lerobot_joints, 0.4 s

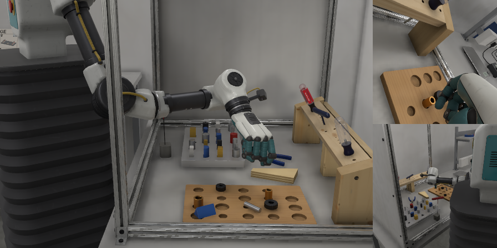R joints 5 26 84 -17 -89 81, 369 -525 860, -10 -10 -99, 9 -99 9, 13, tips 17 27 107, 18 67 108, 6 44 74, -10 40 66, -21 39 59. Torso joints 439. Base. Camera -284 -1327 1315, 46 83 -32, 87 -49 -1
{"j1.pos": 4.7, "j2.pos": 26.1, "j3.pos": 83.7, "j4.pos": -16.8, "j5.pos": -88.8, "j6.pos": 81.2, "grip.pos": 14, "thumb_x.pos": 17.0, "thumb_y.pos": 27.0, "thumb_z.pos": 106.7, "index_x.pos": 17.6, "index_y.pos": 66.8, "index_z.pos": 108.2, "middle_x.pos": 6.1, "middle_y.pos": 43.6, "middle_z.pos": 74.3, "ring_x.pos": -9.9, "ring_y.pos": 40.2, "ring_z.pos": 65.8, "little_x.pos": -21.5, "little_y.pos": 39.1, "little_z.pos": 59.3, "t1.pos": 438.8, "forward.pos": 0.0, "left.pos": 0.0, "turn_left.pos": 0.0}

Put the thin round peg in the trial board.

{"j1.pos": 6.3, "j2.pos": 25.7, "j3.pos": 79.6, "j4.pos": -19.1, "j5.pos": -93.8, "j6.pos": 94.9, "grip.pos": 14, "thumb_x.pos": 17.0, "thumb_y.pos": 27.6, "thumb_z.pos": 106.0, "index_x.pos": 17.5, "index_y.pos": 66.9, "index_z.pos": 108.3, "middle_x.pos": 6.1, "middle_y.pos": 43.6, "middle_z.pos": 74.5, "ring_x.pos": -10.0, "ring_y.pos": 40.2, "ring_z.pos": 65.8, "little_x.pos": -21.3, "little_y.pos": 39.1, "little_z.pos": 59.4, "t1.pos": 438.8, "forward.pos": 0.0, "left.pos": 0.0, "turn_left.pos": 0.0}
